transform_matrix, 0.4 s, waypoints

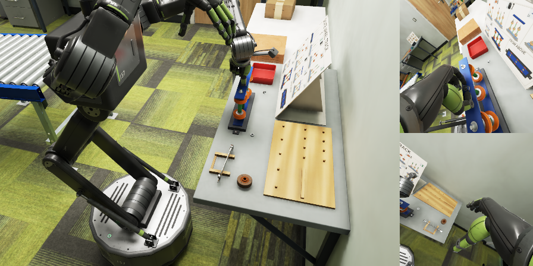R 406 -137 1281, 0 0 -100, 100 0 0, 96, tips 15 -12 123, 21 106 124, 4 106 125, -13 107 122, -28 104 102. L 455 208 942, 0 0 -100, 17 -99 0, 10, tips 18 -29 106, 18 -65 108, 6 -43 74, -10 -40 66, -21 -40 59. Base. Camera 595 -816 1599, -22 71 -67, 96 27 -3
right matrix: 0.002 1.000 -0.003 0.406 1.000 -0.002 0.002 -0.137 0.002 -0.003 -1.000 1.281; gripper: 0.096; thumb: 0.015 -0.012 0.123; index: 0.021 0.106 0.124; middle: 0.004 0.106 0.125; ring: -0.013 0.107 0.122; little: -0.028 0.104 0.102
left matrix: 0.985 0.170 0.001 0.455 0.170 -0.985 0.003 0.208 0.001 -0.003 -1.000 0.942; gripper: 0.010; thumb: 0.018 -0.029 0.106; index: 0.018 -0.065 0.108; middle: 0.006 -0.043 0.074; ring: -0.010 -0.040 0.066; little: -0.021 -0.040 0.059
base: 0.000 0.000 0.000

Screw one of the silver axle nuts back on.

right matrix: 0.001 1.000 -0.001 0.405 1.000 -0.001 0.001 -0.135 0.001 -0.001 -1.000 1.281
left matrix: 0.986 0.169 -0.001 0.455 0.169 -0.986 0.004 0.208 0.000 -0.004 -1.000 0.942; gripper: 0.006; thumb: 0.018 -0.034 0.106; index: 0.019 -0.060 0.108; middle: 0.006 -0.043 0.075; little: -0.022 -0.040 0.059
